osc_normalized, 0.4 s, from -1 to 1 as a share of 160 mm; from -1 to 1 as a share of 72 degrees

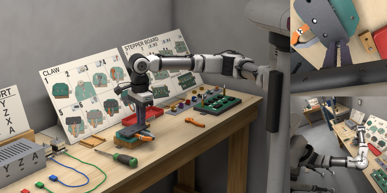R 688 301 76, 0 0 -100, 100 6 0, 9. Camera -815 1041 796, 84 -42 -35, -46 -89 -3

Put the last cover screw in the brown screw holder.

[-0.003, 0.002, -0.001, -0.001, 0.000, 0.611, 1.00]
